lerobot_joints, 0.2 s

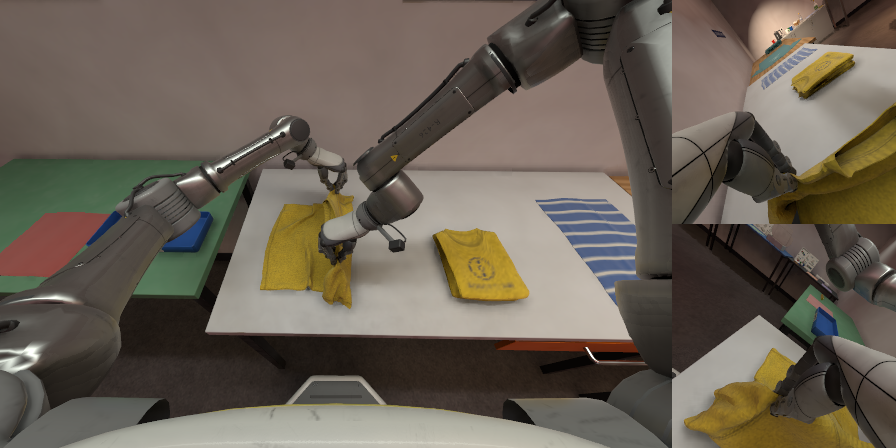R joints 114 36 -126 116 -142 -4 -119, 441 2 944, 0 6 -100, -2 100 6, 0, tips 17 42 136, 24 55 136, 7 55 136, -11 51 132. L joints 62 30 -50 79 92 -65 -40, 701 4 944, 0 -11 -99, -4 99 -11, 0, tips 17 -42 135, 22 -55 136, 6 -54 136, -11 -52 132. Torso joints 756. Base. Head 0 50. Camera 134 1 1450, 64 0 -77, 0 -100 0
{"right_j1.pos": 114.5, "right_j2.pos": 35.8, "right_j3.pos": -126.3, "right_j4.pos": 116.0, "right_j5.pos": -142.3, "right_j6.pos": -3.8, "right_j7.pos": -119.3, "right_grip.pos": 0, "right_thumb_x.pos": 16.9, "right_thumb_y.pos": 41.6, "right_thumb_z.pos": 136.0, "right_index_x.pos": 24.0, "right_index_y.pos": 54.7, "right_index_z.pos": 135.8, "right_middle_x.pos": 6.5, "right_middle_y.pos": 55.0, "right_middle_z.pos": 136.1, "right_ring_x.pos": -11.2, "right_ring_y.pos": 50.9, "right_ring_z.pos": 131.8, "left_j1.pos": 62.3, "left_j2.pos": 29.9, "left_j3.pos": -49.8, "left_j4.pos": 78.5, "left_j5.pos": 92.0, "left_j6.pos": -65.4, "left_j7.pos": -39.9, "left_grip.pos": 0, "left_thumb_x.pos": 17.0, "left_thumb_y.pos": -42.0, "left_thumb_z.pos": 135.2, "left_index_x.pos": 22.2, "left_index_y.pos": -55.2, "left_index_z.pos": 135.9, "left_middle_x.pos": 6.2, "left_middle_y.pos": -54.1, "left_middle_z.pos": 136.0, "left_ring_x.pos": -11.0, "left_ring_y.pos": -51.8, "left_ring_z.pos": 131.7, "t1.pos": 755.9, "forward.pos": 0.0, "left.pos": 0.0, "turn_left.pos": 0.0, "pan.pos": 0.1, "tilt.pos": 50.1}

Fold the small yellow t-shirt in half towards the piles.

{"right_j1.pos": 112.5, "right_j2.pos": 42.6, "right_j3.pos": -125.1, "right_j4.pos": 119.3, "right_j5.pos": -142.3, "right_j6.pos": -2.2, "right_j7.pos": -121.0, "right_grip.pos": 0, "right_thumb_x.pos": 20.6, "right_thumb_y.pos": 67.9, "right_thumb_z.pos": 126.1, "right_index_x.pos": 21.4, "right_index_y.pos": 40.5, "right_index_z.pos": 130.4, "right_middle_x.pos": 5.9, "right_middle_y.pos": 47.3, "right_middle_z.pos": 132.2, "right_ring_x.pos": -11.2, "right_ring_y.pos": 50.8, "right_ring_z.pos": 131.8, "left_j1.pos": 63.9, "left_j2.pos": 28.7, "left_j3.pos": -51.4, "left_j4.pos": 80.3, "left_j5.pos": 87.8, "left_j6.pos": -63.8, "left_j7.pos": -32.7, "left_grip.pos": 0, "left_thumb_x.pos": 19.7, "left_thumb_y.pos": -66.2, "left_thumb_z.pos": 125.8, "left_index_x.pos": 21.1, "left_index_y.pos": -39.8, "left_index_z.pos": 129.6, "left_middle_x.pos": 5.8, "left_middle_y.pos": -47.5, "left_middle_z.pos": 132.6, "left_ring_x.pos": -11.0, "left_ring_y.pos": -52.2, "left_ring_z.pos": 131.7, "t1.pos": 755.9, "forward.pos": -0.1, "left.pos": 0.1, "turn_left.pos": 0.0, "pan.pos": 0.1, "tilt.pos": 50.1}
